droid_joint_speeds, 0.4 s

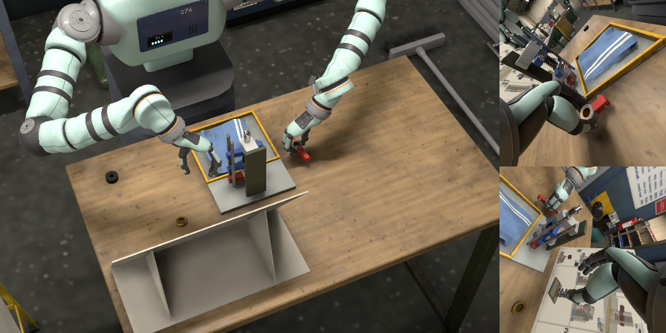R joints 72 51 -37 109 100 -94 24, 526 -96 181, 23 -11 -97, 42 91 0, 40, tips 13 13 104, 18 65 106, 4 66 105. L joints 79 79 -82 114 124 -46 -28, 447 188 37, 0 0 -100, -20 98 0, 22, tips 13 -19 105, 18 -55 105, 4 -52 105. Torso joints 221. Base. Camera 1533 -394 1549, -56 24 -79, 40 92 -1

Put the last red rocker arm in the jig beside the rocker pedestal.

[0.00, 0.00, 0.00, 0.01, 0.00, 0.00, 0.01, 0.50, 0.000, 0.000, 0.000, 0.000, 0.000, 0.000, 0.000, 0.000, 0.000, -0.12, 0.19, 0.13, 0.02, 0.35, -0.23, -0.42, 0.91, 0.000, -0.001, -0.003, 0.000, 0.000, 0.000, 0.000, 0.000, 0.000, 0.000, 0.000, 0.000, 0.000]
